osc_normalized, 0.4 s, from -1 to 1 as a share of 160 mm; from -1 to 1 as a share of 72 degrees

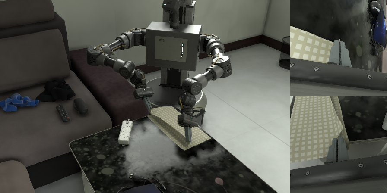R 597 -29 38, 66 54 -52, 70 -70 17, 2. L 824 229 40, 78 20 -59, 58 -58 57, 2. Camera 2007 321 1026, -82 -22 -53, -26 97 0

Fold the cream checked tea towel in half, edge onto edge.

[-0.002, -0.004, -0.001, 0.000, 0.000, 0.000, 0.53, 0.004, 0.001, 0.000, 0.000, 0.000, 0.000, 0.56]
